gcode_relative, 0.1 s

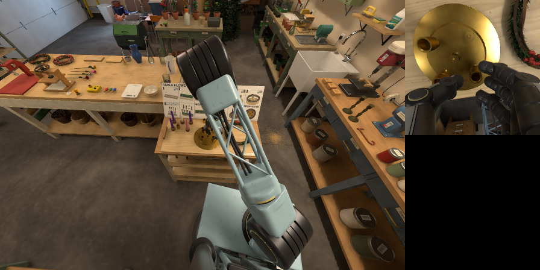R 599 282 118, 0 0 -100, -4 -100 0, 36, tips 0 -27 175, 30 18 176, 0 32 179, -30 18 176. Camera 9 220 964, 55 13 -83, 23 -97 0

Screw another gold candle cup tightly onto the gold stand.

G91 G1 X8.6 Y5.2 Z3.6 A0.1 B-0.3 C11.7 S49.5
M100 (index) 0.0 1.9 0.2
M100 (ring) 0.0 1.0 0.2
